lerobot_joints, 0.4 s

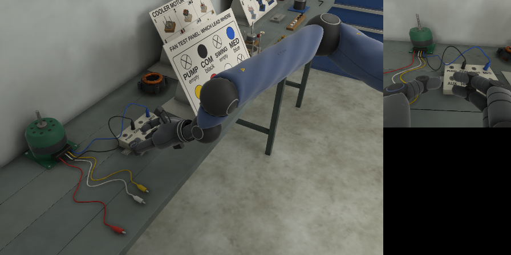R joints 105 33 -101 97 -72 -47 -105, 1024 -196 73, 83 -23 -51, -27 -96 0, 21, tips 0 -23 159, 15 21 161, -15 21 160. Torso joints 455. Base. Camera 653 476 725, 23 -74 -63, -96 -29 -1
{"j1.pos": 104.6, "j2.pos": 32.5, "j3.pos": -101.0, "j4.pos": 97.2, "j5.pos": -72.2, "j6.pos": -46.8, "j7.pos": -105.2, "grip.pos": 14, "thumb_x.pos": 0.0, "thumb_y.pos": -22.8, "thumb_z.pos": 158.9, "index_x.pos": 15.2, "index_y.pos": 20.9, "index_z.pos": 160.5, "middle_x.pos": -15.2, "middle_y.pos": 21.0, "middle_z.pos": 160.0, "t1.pos": 455.1, "forward.pos": 0.0, "left.pos": 0.0, "turn_left.pos": 0.0}

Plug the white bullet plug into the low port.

{"j1.pos": 112.6, "j2.pos": 25.3, "j3.pos": -107.3, "j4.pos": 89.7, "j5.pos": -75.3, "j6.pos": -20.8, "j7.pos": -100.5, "grip.pos": 14, "thumb_x.pos": 0.0, "thumb_y.pos": -22.8, "thumb_z.pos": 158.9, "index_x.pos": 15.2, "index_y.pos": 21.0, "index_z.pos": 160.5, "middle_x.pos": -15.2, "middle_y.pos": 21.0, "middle_z.pos": 160.1, "t1.pos": 454.3, "forward.pos": 0.0, "left.pos": 0.0, "turn_left.pos": 0.0}
